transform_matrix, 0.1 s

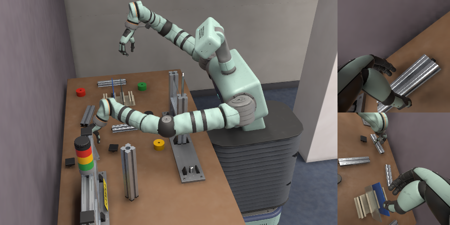R 546 -257 313, -17 -15 -97, 86 46 -22, 22, tips 10 22 104, 18 57 105, 3 56 105. L 770 65 35, 0 0 -100, -96 -29 0, 61, tips 13 -2 105, 18 -76 105, 3 -76 105. Base. Camera 664 1421 1142, -15 -80 -58, -98 18 0
right matrix: -0.484 0.859 -0.169 0.546 0.874 0.463 -0.150 -0.257 -0.051 -0.220 -0.974 0.313; gripper: 0.022; thumb: 0.010 0.022 0.104; index: 0.018 0.057 0.105; middle: 0.003 0.056 0.105
left matrix: 0.291 -0.957 0.001 0.770 -0.957 -0.291 0.004 0.065 -0.003 -0.002 -1.000 0.035; gripper: 0.061; thumb: 0.013 -0.002 0.105; index: 0.018 -0.076 0.105; middle: 0.003 -0.076 0.105
base: 0.000 0.000 0.000

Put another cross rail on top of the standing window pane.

right matrix: -0.484 0.858 -0.170 0.546 0.874 0.463 -0.151 -0.256 -0.051 -0.221 -0.974 0.313; middle: 0.004 0.056 0.106
left matrix: 0.291 -0.957 0.002 0.770 -0.957 -0.290 0.004 0.065 -0.003 -0.003 -1.000 0.018
